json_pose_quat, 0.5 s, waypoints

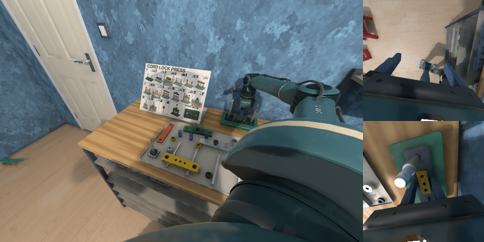R 324 -716 873, 0 0 -100, 43 -90 0, 38. L 365 300 1036, 17 3 -99, 17 -99 0, 110. Base. Head -42 38. Camera 93 -58 1317, 58 -53 -62, -67 -74 0
{"right": {"position": [0.324, -0.716, 0.873], "rotation": [0.000, -0.975, -0.221, 0.002], "gripper": 0.038}, "left": {"position": [0.365, 0.300, 1.036], "rotation": [0.008, -0.993, -0.085, -0.086], "gripper": 0.110}, "base": [0.000, 0.000, 0.000], "head": [-0.734, 0.666]}

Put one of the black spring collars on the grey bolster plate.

{"right": {"position": [0.297, -0.687, 0.906], "rotation": [0.000, -0.976, -0.220, 0.001]}, "left": {"position": [0.365, 0.301, 1.036]}, "base": [0.000, 0.000, 0.001], "head": [-0.732, 0.666]}
